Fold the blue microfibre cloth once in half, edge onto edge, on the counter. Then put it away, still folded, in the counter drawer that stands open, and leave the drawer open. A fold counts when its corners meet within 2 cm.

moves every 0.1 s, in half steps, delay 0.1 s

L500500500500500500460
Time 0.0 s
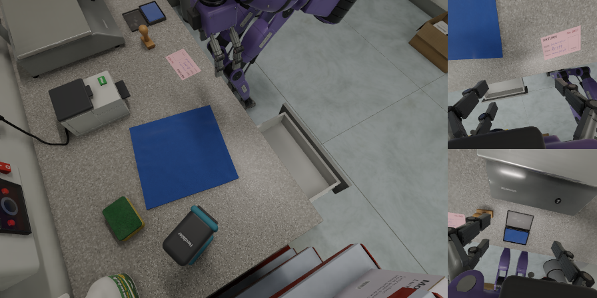C566 R404613457500600500451500587128e389582534 L491620377500600500451500587128e567592396

L501506494500514500460e504492503
L501512482498534500460e509478505
L498520471498552502500e509476505
L498524463498564502460e504488503
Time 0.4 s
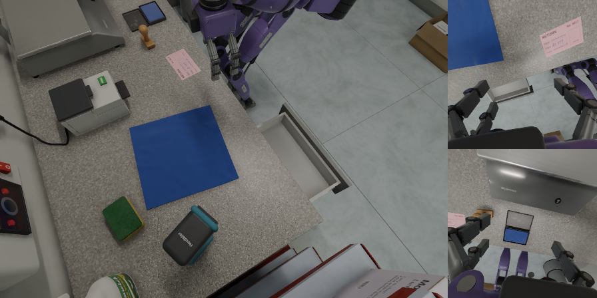C566 R404613457500600500451500587128e389581534 L491623374500600499473501596114e568588397

L496526459496570501460e504494503
L496528459495572503460
L496524461495574503460
L498524461496576501463
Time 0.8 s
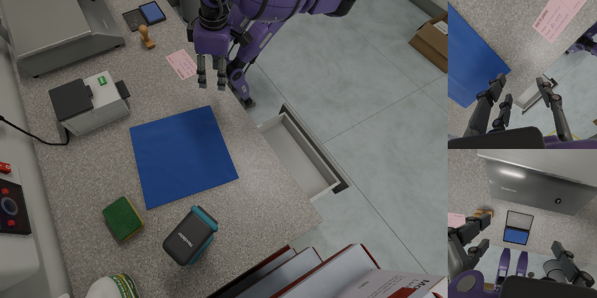C566 R404613457500600500451500587128e389582534 L490629365497600498528503596045e568588397

L500524460496576501500
L498524459496576501500
L498526459496572501500
L500524462495568503500
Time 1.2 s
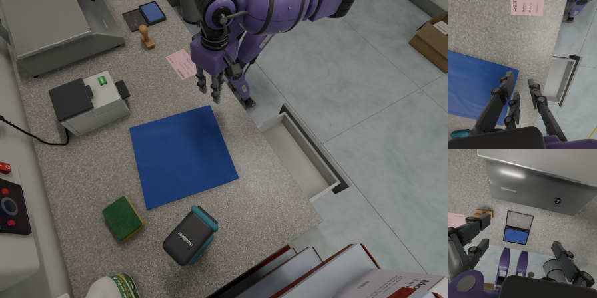C566 R404613457500600500451500587128e389582534 L490634356495600498576505565026e566587396

L501522466495560503500
L500518474496546501500
L498510484498528500500
hold
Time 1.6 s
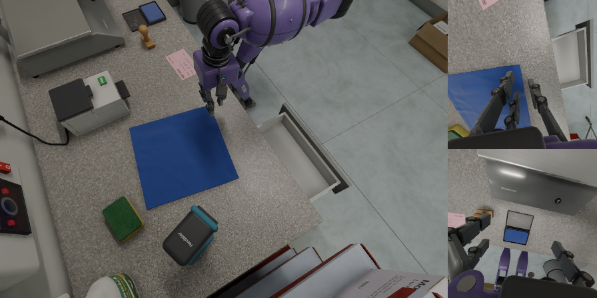C566 R404613457500600500451500587128e389582534 L490638350494600498594506534026e565587395

L498500498498502502500
L500500500
hold
L500514498e500492500
